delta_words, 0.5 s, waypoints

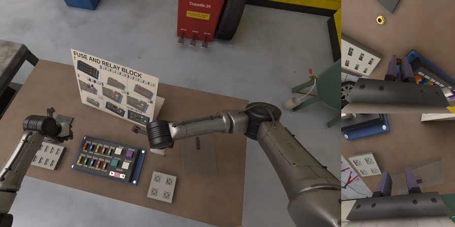R -35 657 119, 0 100 0, 22 0 98, 35. L -482 745 178, 0 100 1, 97 0 23, 12. Base. Head -11 69. Camera 1661, 0 93 36, 100 0 0

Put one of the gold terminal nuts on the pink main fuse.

R right 1 near 1 tipaway 0 L right 158 up 32 near 104 ccw 27 close 12 E500500
